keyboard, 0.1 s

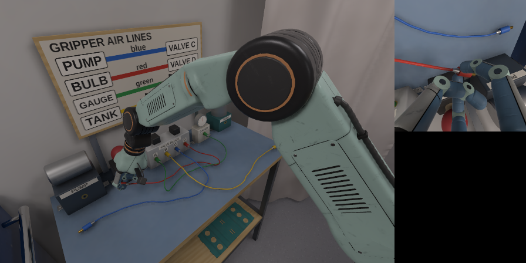R -248 475 418, -38 92 -2, -92 -38 -4, 18, tips 0 27 101, 12 1 142, -12 2 142. Base. Camera 564, -2 55 83, 100 3 0

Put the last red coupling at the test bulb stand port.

> d1 r3 w1 e4 x15
